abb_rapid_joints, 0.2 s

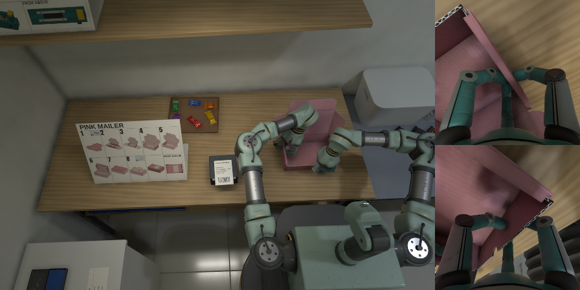R joints 97 31 -98 113 -110 94 52, 426 -82 23, -5 11 -99, -100 -2 4, 0, tips 0 -11 128, 6 4 133, -5 4 133. L joints 96 10 -96 76 -127 126 111, 521 62 34, -11 23 -97, 1 97 23, 6, tips 0 18 131, 7 -5 130, -4 -5 130. Torso joints 241. Base. Camera -113 335 1192, 50 2 -86, -2 -100 -4
T_ROB_R: MoveAbsJ [97.4,30.6,-97.5,113.2,-110.1,93.6,52.4], vmax, fine, tool0;
T_ROB_R: g_MoveTo 0.3;
T_ROB_R: Set_thumb [0.0,-10.8,128.2];
T_ROB_R: Set_index [5.7,4.5,132.7];
T_ROB_R: Set_middle [-4.7,4.4,133.0];
T_ROB_L: MoveAbsJ [95.6,9.8,-96.3,75.6,-127.1,125.7,111.2], vmax, fine, tool0;
T_ROB_L: g_MoveTo 5.8;
T_ROB_L: Set_thumb [0.0,17.9,131.2];
T_ROB_L: Set_index [7.2,-4.7,129.9];
T_ROB_L: Set_middle [-4.4,-4.5,129.6];
Set_torso [240.9];
Set_base [0.0,0.0,0.0];

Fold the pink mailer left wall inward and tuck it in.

T_ROB_R: MoveAbsJ [98.3,30.5,-97.1,112.9,-109.0,94.7,51.7], vmax, fine, tool0;
T_ROB_R: g_MoveTo 4.4;
T_ROB_R: Set_thumb [0.0,-13.8,128.2];
T_ROB_R: Set_index [7.7,5.5,132.7];
T_ROB_R: Set_middle [-6.7,5.4,133.0];
T_ROB_L: MoveAbsJ [94.5,10.1,-96.5,75.8,-127.4,124.9,111.4], vmax, fine, tool0;
T_ROB_L: g_MoveTo 2.0;
T_ROB_L: Set_thumb [0.0,4.7,123.7];
T_ROB_L: Set_index [-9.8,5.7,116.8];
T_ROB_L: Set_middle [9.9,5.8,117.4];
Set_base [0.0,-0.1,0.0];
